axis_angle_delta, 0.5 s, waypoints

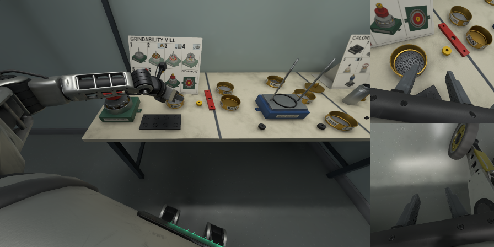R 94 -328 488, 18 11 -98, -50 87 0, 50. L 550 222 914, 68 -24 -69, -33 -94 1, 54. Base. Camera 113 25 1272, 61 21 -76, 33 -94 0

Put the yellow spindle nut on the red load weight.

right position: 0.0 0.0 0.0
left position: 9.4 -8.6 -5.1; rotation: -0.02 -0.02 -1.00 9.2
base: 0.0 0.0 0.0
